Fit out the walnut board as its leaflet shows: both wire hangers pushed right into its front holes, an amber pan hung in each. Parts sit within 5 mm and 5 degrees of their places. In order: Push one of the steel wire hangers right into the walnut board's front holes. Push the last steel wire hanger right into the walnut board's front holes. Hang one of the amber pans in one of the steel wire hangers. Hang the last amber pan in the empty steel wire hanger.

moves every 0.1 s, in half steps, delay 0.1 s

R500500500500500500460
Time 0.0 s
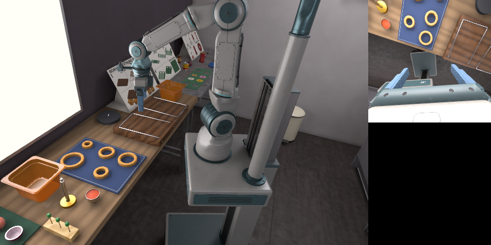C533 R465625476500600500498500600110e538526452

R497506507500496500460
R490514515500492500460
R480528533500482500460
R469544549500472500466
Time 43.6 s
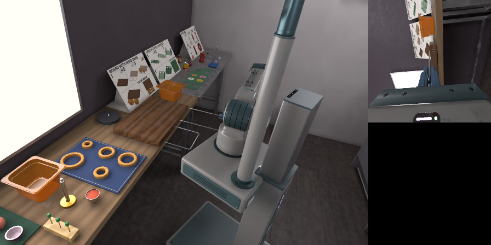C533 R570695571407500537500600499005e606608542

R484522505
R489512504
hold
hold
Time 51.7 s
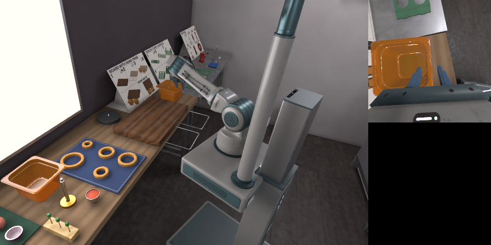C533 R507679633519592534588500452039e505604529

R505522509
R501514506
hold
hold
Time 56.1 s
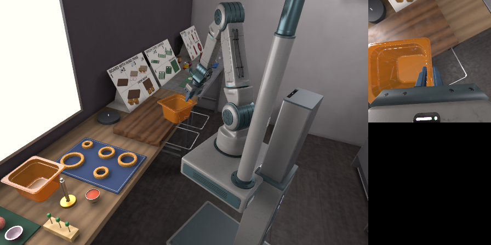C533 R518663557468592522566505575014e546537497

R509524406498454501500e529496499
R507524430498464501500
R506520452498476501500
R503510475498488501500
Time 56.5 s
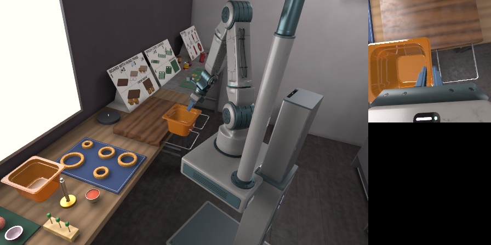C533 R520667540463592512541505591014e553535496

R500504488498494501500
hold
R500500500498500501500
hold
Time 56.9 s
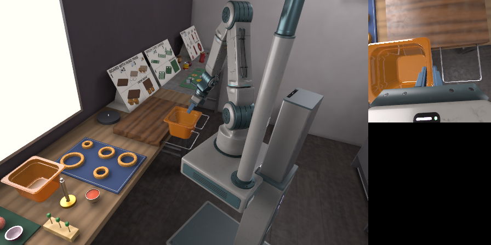C533 R520669537462592510538505593014e554535497

hold
R500498500498500501500
hold
hold
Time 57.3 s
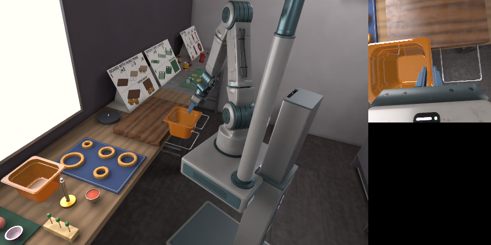C533 R520668537462592510538506592014e554535497

hold
R502510499
R503526498
R505548497
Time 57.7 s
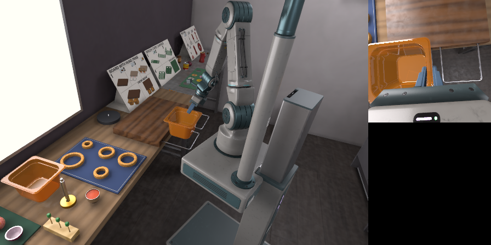C533 R520670537462592510538506592014e554535497

R505568497
R502584496
R502592496e449568582
R501590497e415570565
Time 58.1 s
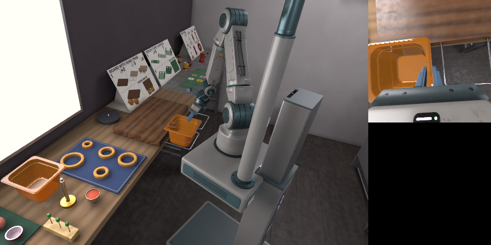C533 R521684537462592510538506592014e554543511

R499580498e406570549
R500562500e420560534
R500544500e438548521
R498528501e457532510
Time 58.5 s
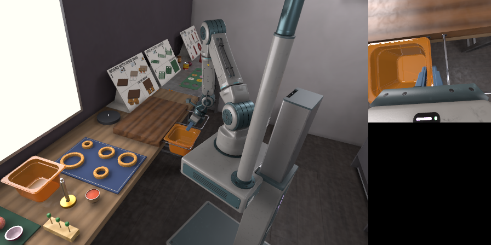C533 R521699537462592510538506592014e537557522

R497516499e472518503
Re487508501
hold
hold
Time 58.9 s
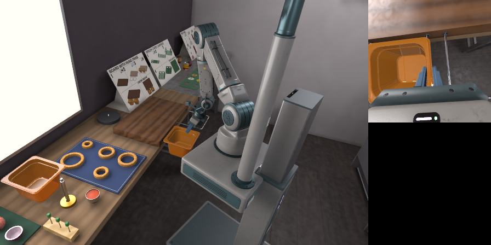C533 R520702537461592510538506592014e530562523

hold
R500502500499500498518
hold
hold
hold
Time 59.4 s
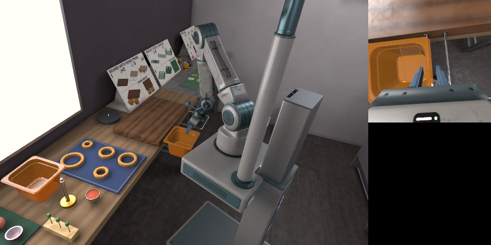C533 R520702537462592510538506592032e530562523

hold
hold
R503490498
R510476497e502478480
R512456493502498499500e506460464
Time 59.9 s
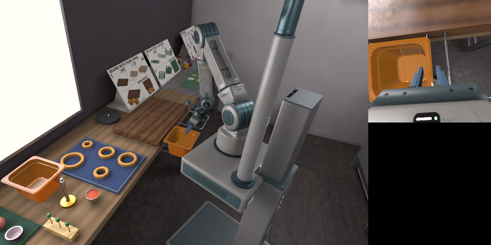C533 R521701537462592509538506592032e530561523

R509440488501494497508e520444451
R494434478501488497500e525436441
R472438465500480496500
R438454446501474495500
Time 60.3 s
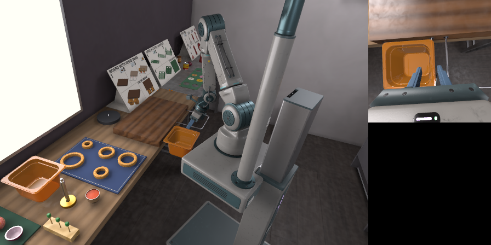C533 R521689534463592508533505594040e533551514

R410468432503470493500
R395482423501468495500
R392486418501466495500
R393488415501466495500e469490453
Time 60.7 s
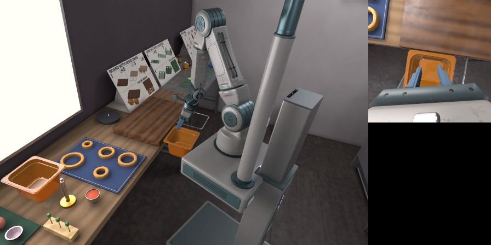C533 R503683520466594502512503599040e530543500

R394488412500466496500
R394486412501466497500
R393484415501464497500
R392484413499464498500
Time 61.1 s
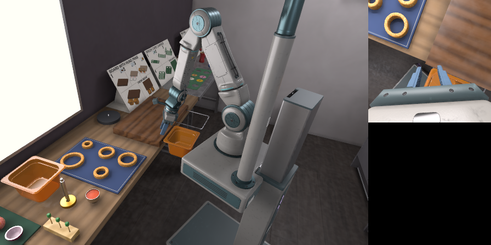C533 R485681505469595495491502600040e524542491

R392484413499466498500
R393486415499466498500
R395488418500466500500e443518420
R395488418498466501500e448524429
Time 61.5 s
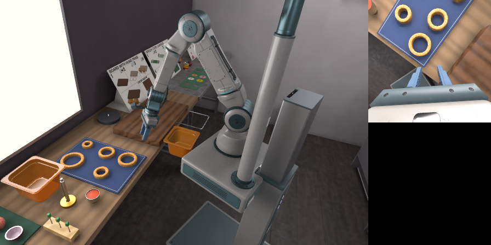C533 R460678485473595487464502593040e513543477

R395486414498466501500
R391488411498466501500
R388490414498466501500
R385492417498466504500
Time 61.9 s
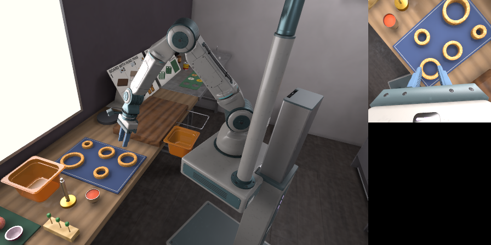C533 R441676470476595481445503584040e503549463

R386490419496466505500e450550463
R391490419496466505500
R394490417496466505500
R393486415497468507500
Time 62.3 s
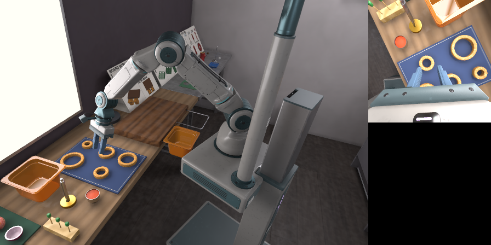C533 R416674451481594473425503566040e493559455

R393482415495468508500
R402482421495470508500
R414488435497474507500e458576481
R437492454496482505500e467564485
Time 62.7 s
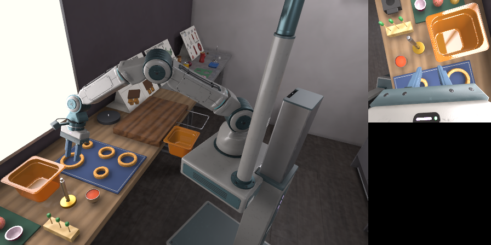C533 R395671434484593467412502547040e483573450

R458496469498488504500
R480496486
R492498495499498503500
hold
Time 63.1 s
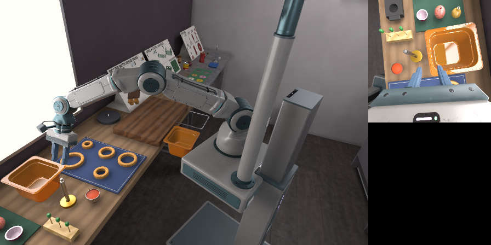C533 R388670429485592465409501540040e478583448

hold
hold
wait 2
R498506492500498500500
R493516481500496500500
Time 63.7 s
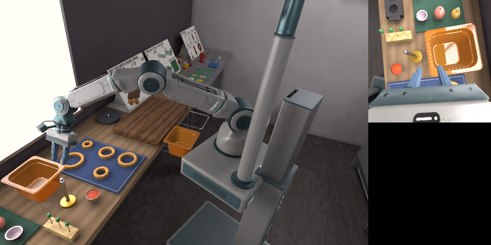C533 R387670429484592464409500540040e478583448

R488530468500492500500
R482538462500490500500
R482544462500492500500
R485542467500494500500
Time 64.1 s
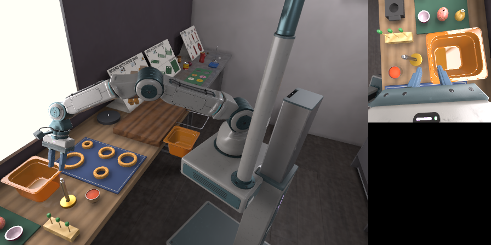C533 R385675423486592464407500536040e475590446

R488536477
R492530486
R495522491
R499516494
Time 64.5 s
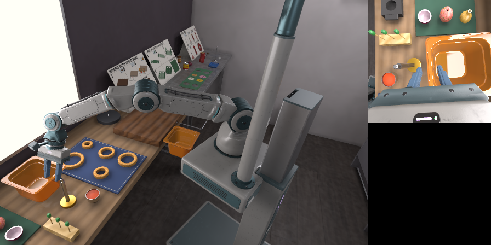C533 R382683418487592463406500533040e473600444

hold
hold
hold
R500500500500500500460
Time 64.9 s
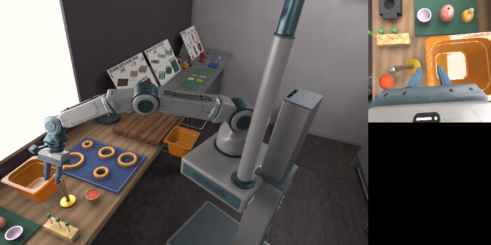C533 R382685417487592463406500533040e472601444

hold
hold
hold
hold
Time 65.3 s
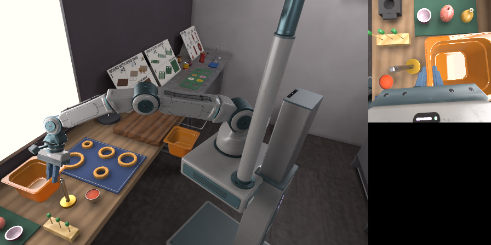C533 R382685417487592463406500533014e472601444

hold
R500488500
R500474500500500500500
R498452501499500503500
R498436501501500506500
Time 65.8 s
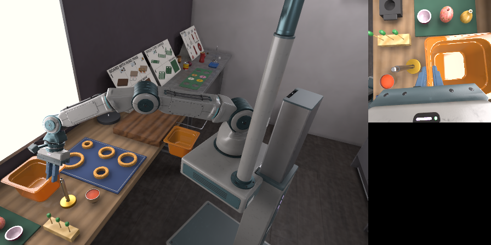C533 R382684417487592463406500534014e473600444

R498428501502500508500
R498432501502500508500
R498446501
R499462503502500503500
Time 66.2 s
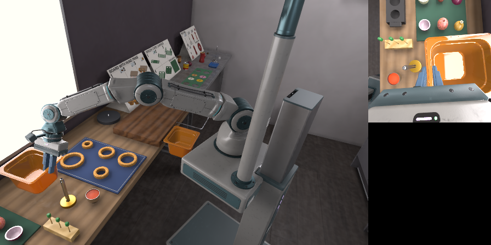C533 R382670417483592464406496534014e475590443

R500480500
hold
hold
R501500502499500503500
